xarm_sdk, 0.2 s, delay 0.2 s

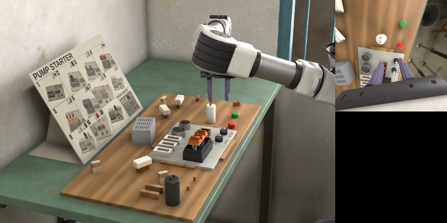R 655 -118 127, -1 0 -100, -85 -52 1, 40. Camera -35 1311 791, 48 -78 -41, -86 -51 -3
arm.set_servo_cartesian([655.0, -118.4, 126.7, 179.6, 0.4, -58.4])
arm.set_gripper_position(308)

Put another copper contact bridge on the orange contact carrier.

arm.set_servo_cartesian([671.2, -231.5, 99.8, 179.5, 0.1, -46.2])
